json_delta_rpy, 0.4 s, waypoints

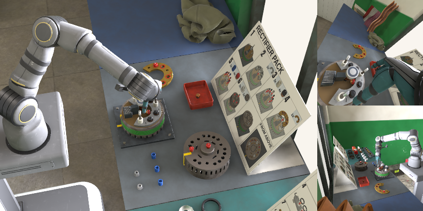R 477 -28 144, -8 7 -99, 65 76 0, 60, tips 13 -10 103, 13 88 104, 5 37 64. Base. Camera 315 -1001 1279, 12 64 -76, 98 -21 -2

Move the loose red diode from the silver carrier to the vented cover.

{"arm": {"position": {"x": -0.1, "y": 0.0, "z": 0.0}, "grip": 0.49, "thumb": {"thumb_x": -0.1, "thumb_y": 12.9, "thumb_z": 0.9}, "index": {"index_x": -0.1, "index_y": -18.2, "index_z": 1.5}, "middle": {"middle_x": 0.0, "middle_y": 0.1, "middle_z": -1.4}}}
